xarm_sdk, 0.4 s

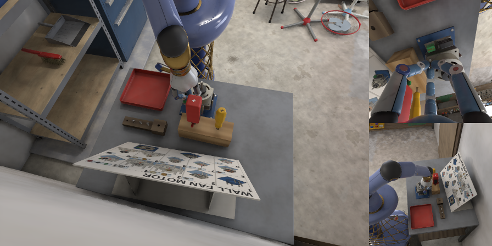R 460 119 117, -7 12 -99, -69 71 14, 5, tips 0 -11 146, 9 5 146, -9 5 147. Base. Camera 830 219 688, -41 -14 -90, -23 97 -5
arm.set_servo_cartesian([460.0, 118.7, 116.5, 172.2, 1.6, -136.1])
arm.set_gripper_position(31)
arm.move_thumb(0.0, -11.2, 146.2)
arm.move_index(9.2, 5.1, 146.2)
arm.move_middle(-8.9, 4.9, 146.5)
base.move(0.0, 0.0, 0.0)

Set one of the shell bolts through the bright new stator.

arm.set_servo_cartesian([460.4, 118.4, 113.7, 172.2, 1.6, -136.1])
arm.set_gripper_position(0)
arm.move_thumb(0.0, -8.1, 144.3)
arm.move_index(4.7, 2.8, 143.6)
arm.move_middle(-5.0, 2.2, 144.3)
